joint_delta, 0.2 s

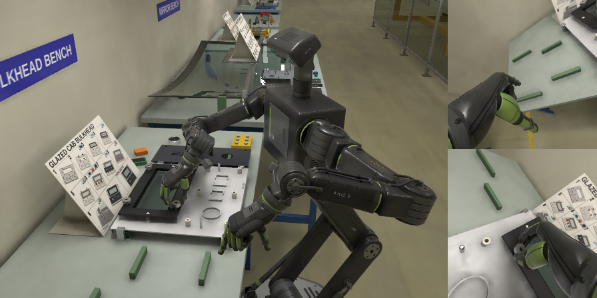R joints 66 15 -72 108 33 -99 73, 469 25 87, 0 0 -100, 100 8 0, 21, tips 16 29 124, 24 64 126, 6 65 126, -10 43 56, -22 42 51. L joints 106 102 -91 117 91 -68 6, 376 443 194, 0 -1 -100, -98 18 0, 69, tips 15 11 123, 15 -103 125, 6 -43 74, -10 -40 66, -22 -39 60. Torso joints 428. Base. Camera 642 1201 846, -25 -87 -43, -96 28 -1

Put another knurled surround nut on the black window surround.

R501504503504500498499485t501516495i498489496m500491497r500499500l500500500 L500501500501500500501499t500499500i500498500m500500501r500500501l500500501 B500500500
